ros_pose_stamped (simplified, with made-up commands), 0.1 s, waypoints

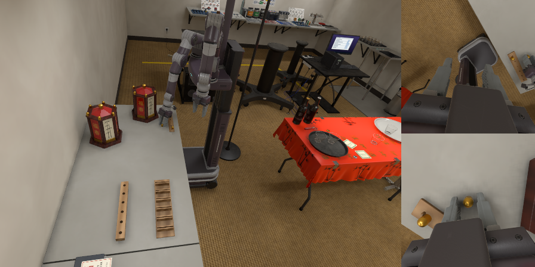R 344 124 19, 22 24 -95, 74 -68 0, 32. L 146 425 340, 0 0 -100, 70 -71 0, 56. Base. Camera 435 1521 1105, -22 -74 -63, -98 18 13
right_pose: {position: {x: 0.3435, y: 0.1241, z: 0.0191}, orientation: {x: -0.903, y: -0.397, z: -0.150, w: 0.068}}
right_gripper: {position: 0.0323}
left_pose: {position: {x: 0.1461, y: 0.4251, z: 0.3404}, orientation: {x: 0.924, y: 0.381, z: 0.002, w: 0.001}}
left_gripper: {position: 0.0560}
base: {forward: 0.0000, left: 0.0000, turn_left: 0.000}

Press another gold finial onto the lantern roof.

right_pose: {position: {x: 0.3438, y: 0.1257, z: 0.0187}, orientation: {x: -0.915, y: -0.402, z: -0.023, w: 0.011}}
left_pose: {position: {x: 0.1460, y: 0.4250, z: 0.3404}, orientation: {x: 0.925, y: 0.381, z: 0.002, w: 0.001}}
base: {forward: -0.0007, left: -0.0006, turn_left: 0.000}
